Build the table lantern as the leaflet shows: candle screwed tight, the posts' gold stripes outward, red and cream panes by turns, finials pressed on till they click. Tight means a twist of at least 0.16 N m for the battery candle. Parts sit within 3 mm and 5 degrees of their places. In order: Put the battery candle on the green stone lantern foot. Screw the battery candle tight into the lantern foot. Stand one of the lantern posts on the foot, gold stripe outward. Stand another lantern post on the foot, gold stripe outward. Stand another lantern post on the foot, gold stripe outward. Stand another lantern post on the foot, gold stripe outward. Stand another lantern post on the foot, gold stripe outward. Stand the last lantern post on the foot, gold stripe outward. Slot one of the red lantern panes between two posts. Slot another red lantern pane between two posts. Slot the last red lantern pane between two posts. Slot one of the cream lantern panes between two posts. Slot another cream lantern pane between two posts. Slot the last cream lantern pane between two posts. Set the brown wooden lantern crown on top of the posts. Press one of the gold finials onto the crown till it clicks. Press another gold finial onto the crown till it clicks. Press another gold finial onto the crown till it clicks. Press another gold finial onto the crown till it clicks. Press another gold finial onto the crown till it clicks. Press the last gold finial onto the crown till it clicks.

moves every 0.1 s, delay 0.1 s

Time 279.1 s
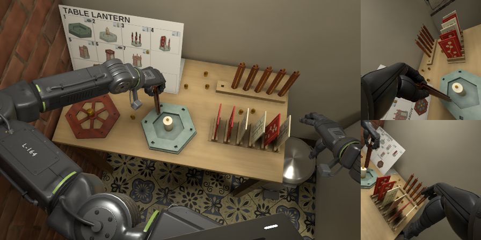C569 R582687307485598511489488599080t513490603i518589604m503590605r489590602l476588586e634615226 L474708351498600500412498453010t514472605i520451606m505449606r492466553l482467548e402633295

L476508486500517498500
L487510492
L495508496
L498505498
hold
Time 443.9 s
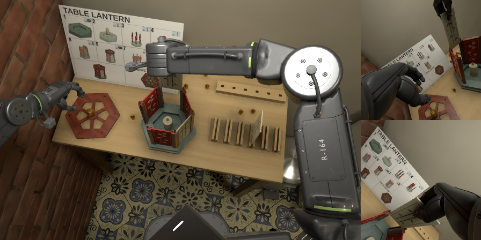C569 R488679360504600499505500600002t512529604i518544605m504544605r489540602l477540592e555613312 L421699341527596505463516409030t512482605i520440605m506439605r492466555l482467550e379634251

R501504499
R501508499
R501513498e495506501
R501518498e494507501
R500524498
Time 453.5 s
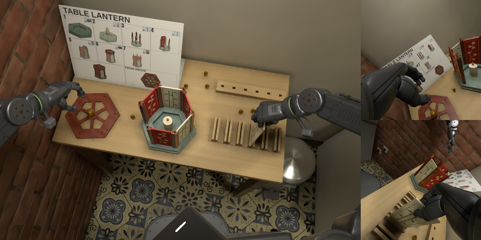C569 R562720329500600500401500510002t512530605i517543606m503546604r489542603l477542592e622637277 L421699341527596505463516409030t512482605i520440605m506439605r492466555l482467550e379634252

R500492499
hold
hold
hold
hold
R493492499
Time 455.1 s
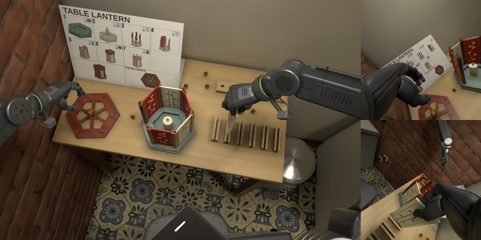C569 R531688329501600500400501500002t512530605i517543606m503546604r488542603l477542592e611623291 L421699341527596505463516409030t512482605i520440605m506439605r492466555l482467550e379634252

R438445496500497500500
R435453497501495500500r501498499
R431462498501491501500e443480531
R427475501500487501500e434490533
R423486503500483501500e427499532
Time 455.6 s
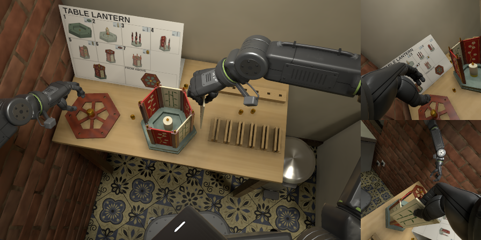C569 R506669328502600501400502493002t512530605i517543606m503546604r489541602l477542592e593612303 L421699341527596505463516409030t512482605i520440605m506439605r492466555l482467550e379634252

R421495505500480501500e420510530
R422501505501479501500e419517524
R431505504501480501500e424519517
R443507503501484501500
R461509502501489502500
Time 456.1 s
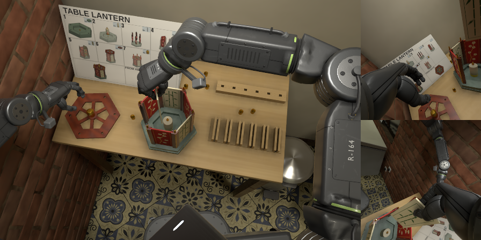C569 R479668331502600500405502470002t512529605i517543606m503546604r489541602l477542592e568615311 L421699341527596505463516409030t512482605i520440605m506439605r492466555l482467550e379634251

R478509501501493501500
R491507500
hold
hold
hold
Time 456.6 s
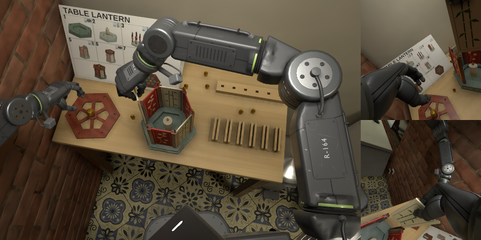C569 R469671332501600501408501460002t512529605i517543606m503546604r489541602l477542592e556620313 L421699341527596505463516409030t512482605i520440605m506439605r492466555l482467550e379634251

hold
R501499499
hold
R502499499
R503500499
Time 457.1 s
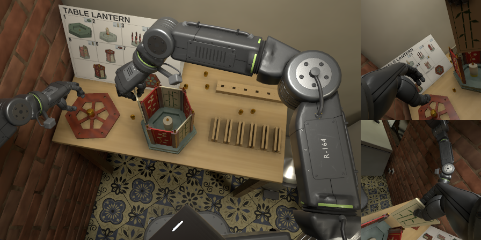C569 R468671332501600501408501460002t512529605i517543606m503546604r489541602l477542592e556620313 L421699341527596505463516409030t512482605i520440605m506439605r492466555l482467550e379634251

hold
R503500499500499501500
R503501499
R502504499
R502507499500500500500
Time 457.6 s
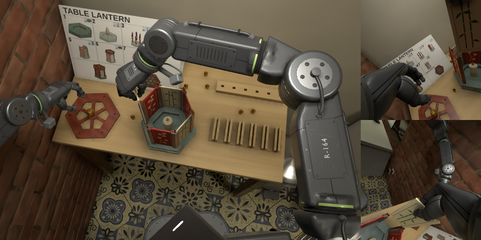C569 R469671332500600501408501460002t512529605i517543606m503546604r489541602l477542592e557621313 L421699341527596505463516409030t512482605i520440605m506439605r492466555l482467550e379634251

R501511499
R501511498
R501511498
R501508498
R502506499
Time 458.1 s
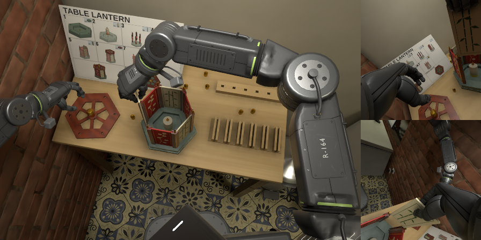C569 R469675332500600501408501460002t512529605i517543606m503546604r489541602l477542592e557623313 L421699341527596505463516409030t512482605i520440605m506439605r492466555l482467550e379634251

hold
hold
hold
hold
hold
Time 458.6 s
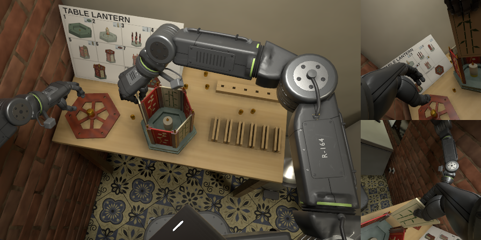C569 R469677332500600501408501460002t512529605i517543606m503546604r489541602l477542592e557624313 L421699341527596505463516409030t512482605i520440605m506439605r492466555l482467550e379634251

hold
R502499498
hold
hold
hold
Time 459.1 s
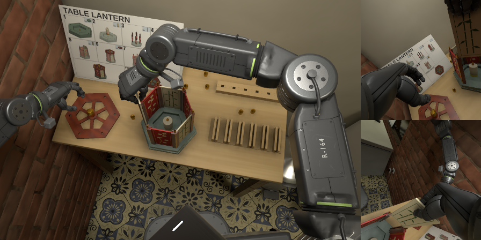C569 R469677332500600501408501460002t512529605i517543606m503546604r489541602l477542592e557624313 L421699341527596505463516409030t512482605i520440605m506439605r492466555l482467550e379634251

hold
R502500498
R502501498
hold
R502502499
R502502499
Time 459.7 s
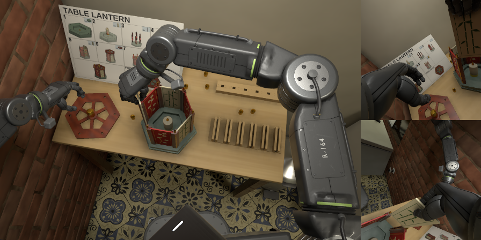C569 R469677332500600501408501460002t512529605i517543606m503546604r489541602l477542592e557624313 L421699341527596505463516409030t512482605i520440605m506439605r492466555l482467550e379634251

R501503499
R501503499
hold
hold
hold
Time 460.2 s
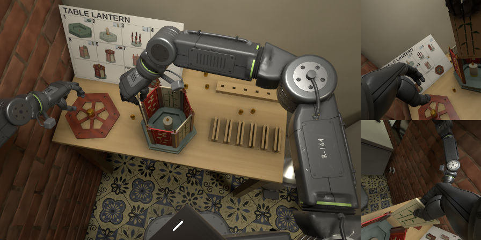C569 R469678332500600501408501460002t512529605i517543606m503546604r489541602l477542592e557625313 L421699341527596505463516409030t512482605i520440605m506439605r492466555l482467550e379634251

hold
R502501498
R501503498
R501508498e497502500
R501513498
R501519498
R501525498
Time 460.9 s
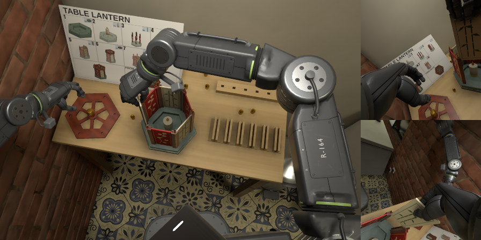C569 R469681332500600501408501460002t512529605i517543606m503546604r489541602l477542592e557626313 L421699341527596505463516409030t512482605i520440605m506439605r492466555l482467550e379634251

R501532499
R501537499r500499500
R501542499e493524499
R501546498e490526499
R501549498
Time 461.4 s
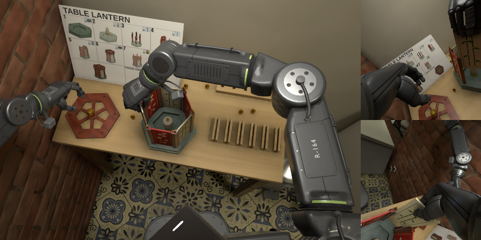C569 R469694332500600501408501460002t512529605i517543606m503546604r489541603l477542592e555634313 L421699341527596505463516409030t512482605i520440605m506439605r492466555l482467550e379634252

R501550498
R501547499
R501543499
R501536499
R501529498
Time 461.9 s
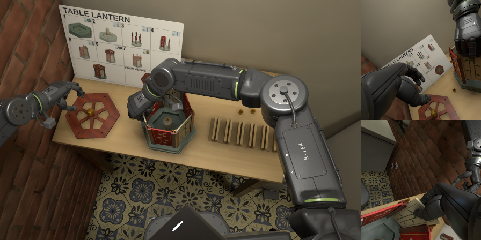C569 R469713332501600501408501460002t512529605i517543606m503546604r489541603l477542592e552646312 L421699341527596505463516409030t512482605i520440605m506439605r492466555l482467550e379634251

R501520498
R501512498t500504499e494506498
R502506499t500501500r500499500
Rt500499500r500501500l500501500
Rt500499500i500502501m500502500r500502500l500502500
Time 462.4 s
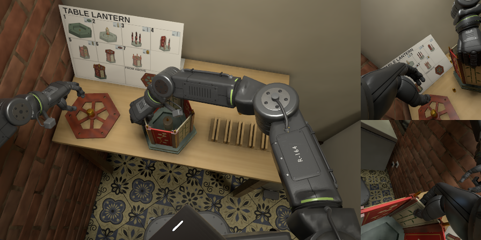C569 R469720331500600501408501460002t512529605i517543606m503546604r489541603l477542592e550649311 L421699341527596505463516409030t512482605i520440605m506439605r492466555l482467550e379634251

Rt500499500i500503501m500503500r500503500l500503500
Rt500498500i500505501m500504500r500503500l500503500
Rt500495499i500508500m500506500r500506500l500507500
Rt500491499i500514500m500511500r500515500l500513500
Rt500495499i500512499m500508501l500513500
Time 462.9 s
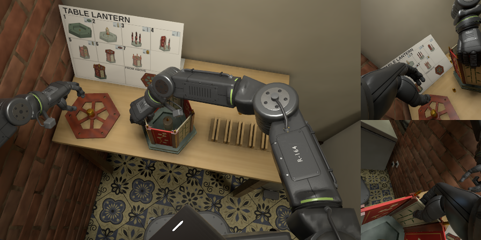C569 R469720332500600501408501460012t512525605i517547606m503552604r489546603l477547592e550648311 L421699341527596505463516409030t512482605i520440605m506439605r492466555l482467550e379634252

Rm500504501r501509499
Rl500505499
hold
Rl500501500
hold
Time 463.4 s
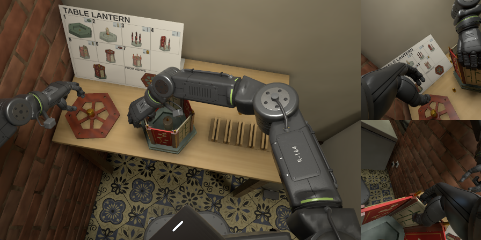C569 R469720332500600501408501460024t512521604i517558606m503558605r490558602l477560592e550648311 L421699341527596505463516409030t512482605i520440605m506439605r492466555l482467550e379634252

hold
R501493499 L500507501499494503500t500504500i500496500m500496500
R501486499 L499516505498488505500
R501477499 L497528509496480508500
R502470499 L497536513496474510500
R508464497500501501500 L496545516495469511500
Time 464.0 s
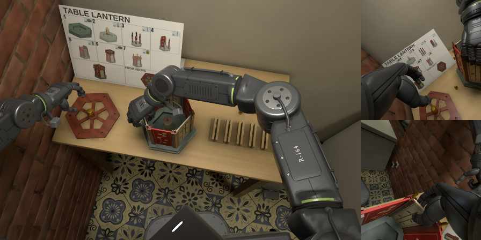C569 R469716332500600501408501460024t512521604i517558606m503558605r490558602l477560592e552645312 L420705343521598505474511404037t512485605i520436605m506436605r492466555l482467550e381633256

R517461495500504501500e525472506 L494553520495466511500
R531460492499507502500e543468504 L492560521496465510500
R545462488499511503500e558466500 L491564521496467510500
R558465485499515505500e573466493 L491563518496472508500
R567468482499517506500e581470485 L492559514497478507500
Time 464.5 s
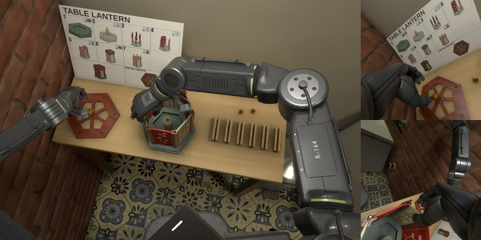C569 R478702330498600502406499467024t512521604i517558606m503558605r490558602l477560592e569633313 L416727351506600503515502401037t512486605i520436605m506436605r492466555l482467550e389646269

R572474480499520506500e581471477 L494550509498484505500
R574481478499522506500e582474468 L495538505499490504500
R575491477499525506500e578476461 L497524502499494503500
R575500475499528506500e577486453 L498513500
R575509474499530507500e578506443
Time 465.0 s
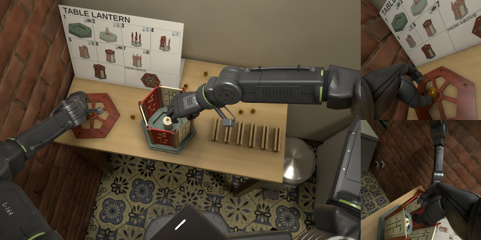C569 R505694323491600504401491495024t512521604i517558606m503558605r490558602l477560592e600622300 L414743354501600500532500405037t512486605i520436605m506436605r492466555l482467550e397655275

R573515474500532507500e577526433
R571523475501533507500
R568531479503535507500 L501499499
R564537483504534506500
R559541486504533505500
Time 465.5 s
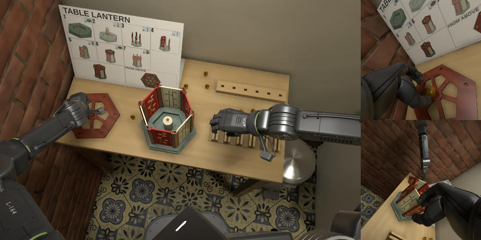C569 R532701314484598511409481537024t512521604i517558606m503558605r490558602l477560592e625635272 L414744354500600500533500406037t512486605i520436605m506436605r492466555l482467550e398655275

R550538489504529504500
R540532491504523503500
R527522494503516502500
R515513496
hold
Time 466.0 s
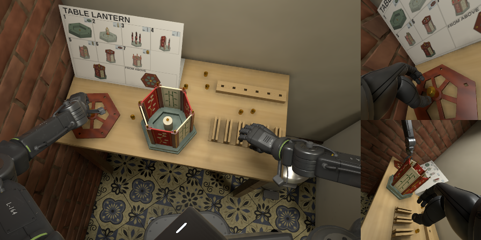C569 R549714311484597520427475564024t512521604i517558606m503558605r490558602l477560592e631641257 L414744354500600500533500406037t512486605i520436605m506436605r492466555l482467550e398655276

hold
hold
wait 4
R499500499 L499499499
hold
hold
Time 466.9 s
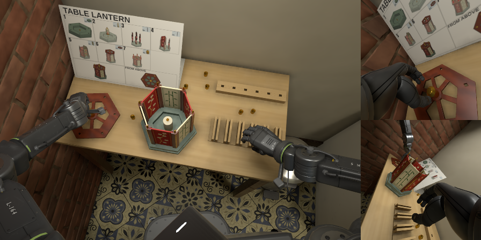C569 R550715311485597521428474565024t512521604i517558606m503558605r490558602l477560592e631641257 L414744354500600500533500406037t512486605i520436605m506436605r492466555l482467550e398655275

hold
L500500499
L500504500
L500509500
L500516501
L500522501
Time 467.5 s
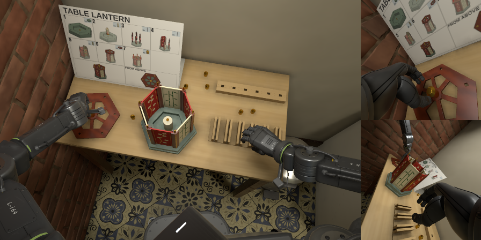C569 R550715311485597521428474565024t512521604i517558606m503558605r490558602l477560592e631641257 L414746354500600500533500406037t512486605i520436605m506436605r492466555l482467550e399657276

L500525501
L500524500
L500519499
L500513499
L500507499
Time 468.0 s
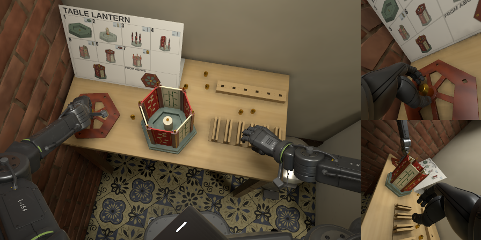C569 R550715311485597521428474565024t512521604i517558606m503558605r490558602l477560592e631641257 L413754355500600500533500405037t512486605i520436605m506436605r492466555l482467550e403663277

hold
hold
L500500499t500496500i500502500m500503500
Lt500494500i500505500m500505500
Lt500494500m500505500
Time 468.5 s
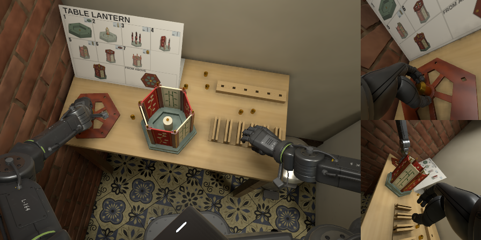C569 R550715311485597521428474565024t512521604i517558606m503558605r490558602l477560592e631641257 L413756355500600500533500406034t512484605i520437605m506437605r492466555l482467550e404663278

Lt500495500i500504500m500505500
Lt500496500i500504500m500505500
Lt500496500i500504500m500505500
Lt500501500i500504500m500505500
Lt500501500i500504500m500505500
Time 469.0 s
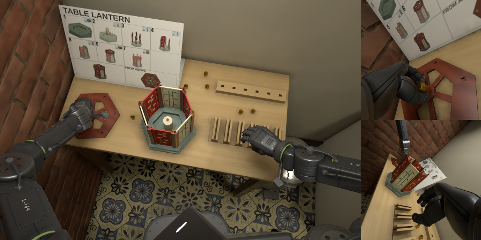C569 R550715311485597521428474565024t512521604i517558606m503558605r490558602l477560592e631641257 L414756355500600500533500406021t512478605i520444605m506445605r492466555l482467550e404663278

Li500504500m500505500
Li500504500m500500499
Li500505500
Li500505500
Lt500497500i499500500m500501500
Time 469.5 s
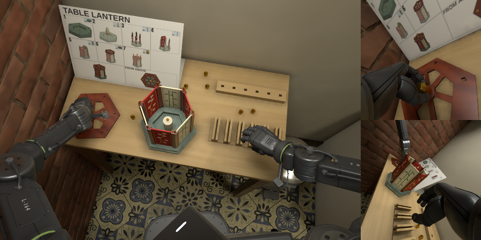C569 R550715311485597521428474565024t512521604i517558606m503558605r490558602l477560592e631641257 L414756355500600500533500406019t512479605i520449606m506447605r492466555l482467550e404663278

L500497499t501492499i499502499m500503500r500500499l501500499
L500495499t501493499i499501499r500500498l501500498
L500490499i500503499m500503499
L500486499r500500498l500500498
L500483498t500494499i499504499m499504499r500500498
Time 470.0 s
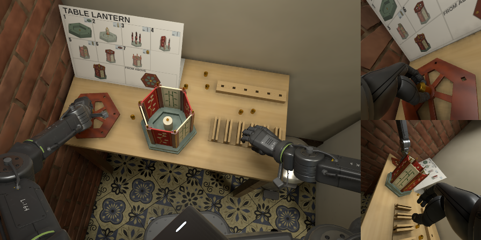C569 R550715311485597521428474565024t512521604i517558606m503558605r490558602l477560592e631641257 L414754355500600500533500406017t513478605i520449605m506447605r492467553l482467548e403662277

L500482499l500500498
L500484499t500493498r500499498
L500488499t500492498m500504498l500499499
L500492499t500491498i500504499r500499498l500499499
Ll500499499
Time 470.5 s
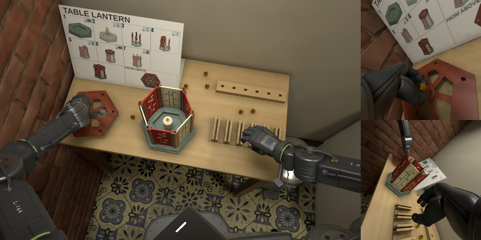C569 R550715311485597521428474565024t512521604i517558606m503558605r490558602l477560592e631641257 L413749355500600500533500406016t512477605i520449605m505448605r492466551l482466546e400659276

Lr499499498l500499498
Lt501492498m500505498
hold
hold
L504490498
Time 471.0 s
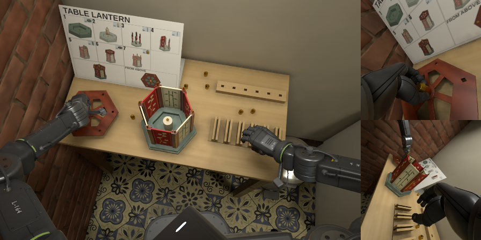C569 R550715311485597521428474565024t512521604i517558606m503558605r490558602l477560592e631641257 L414748355500600500533500406016t512477605i521450605m505448605r491465549l482465544e400659276

L509479498500501500500e494487501
L517463497e489479498
L525449496501502500500e486473497
L530437495501502500500e485468497
L534429495500503500500
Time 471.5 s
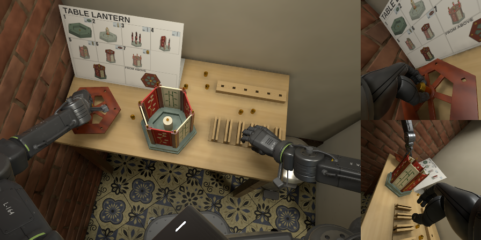C569 R550715311485597521428474565024t512521604i517558606m503558605r490558602l477560592e631641257 L420735354500600501531501405016t512477605i521450605m505448605r491465549l482465544e396651275

L536425495500503500500
L537423494500503500500
L539424494500503500500
L541427493500503500500e500470507
L547436491500503500500
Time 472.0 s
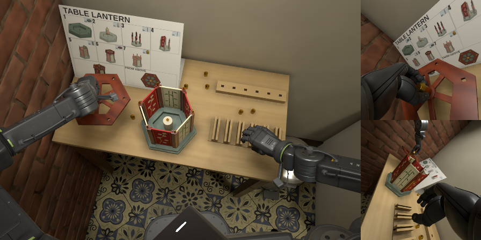C569 R550715311485597521428474565024t512521604i517558606m503558605r490558602l477560592e631641257 L434707352499600502528502404016t512477605i521450605m505448605r491465549l482465544e392640275

L555447489500503500500
L564462486500504500500
L573475484500505500500e531484534
Re500499501 L579487482500506500500e541473541
L581496481501507501500e551463544
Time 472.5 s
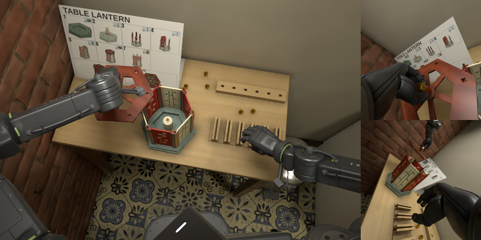C569 R550715311485597521428474565024t512521604i517558606m503558605r490558602l477560592e631641257 L458693348499600502523503403016t512477605i521450605m505448605r491465549l482465544e400632284

L577502481501507501500e555463541
L570506482501507501500e558469536
L556510485500506500500e548484527
L541513489500505500500e537495519
L524514493e524503512
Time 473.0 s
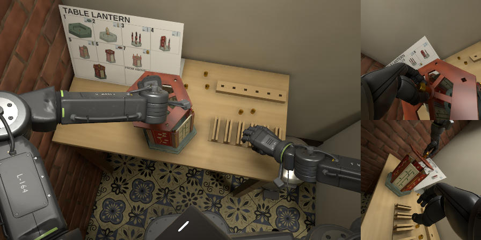C569 R550715311485597521428474565024t512521604i517558606m503558605r490558602l477560592e631641257 L484695342498600504515504401016t512477605i521450605m505448605r491465549l482465544e420623297

L511512495
L504508497
hold
hold
hold
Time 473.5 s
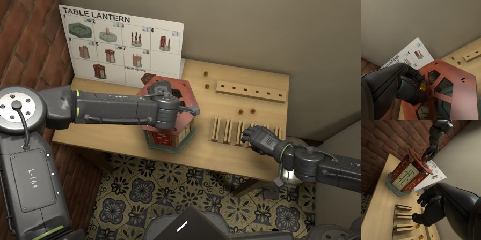C569 R550715311485597521428474565024t512521604i517558606m503558605r490558602l477560592e631641257 L487699341499600503513504401016t512477605i521450605m505448605r491465549l482465544e423624299

hold
L498500499
hold
L498502499
L498503499
L498504499
L498504499
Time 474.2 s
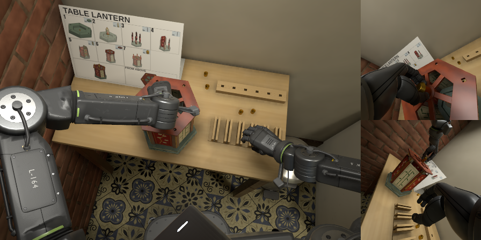C569 R550715311485597521428474565024t512521604i517558606m503558605r490558602l477560592e631641257 L487699341499600503513503401016t512477605i521450605m505448605r491465549l482465544e423625299

L499505499
L499505499
L499504498
L499503498t500492498m500506497
hold
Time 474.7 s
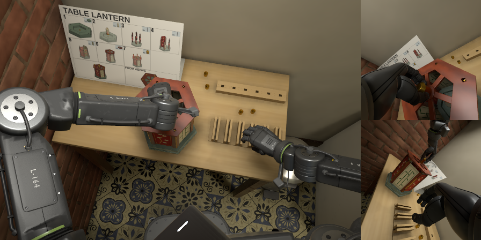C569 R550715311485597521428474565024t512521604i517558606m503558605r490558602l477560592e631641257 L487702341499600503513504401016t512477605i521450605m505448605r491465549l482465544e423626299

hold
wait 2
L499500499
L499501499
L499503499
L500504499
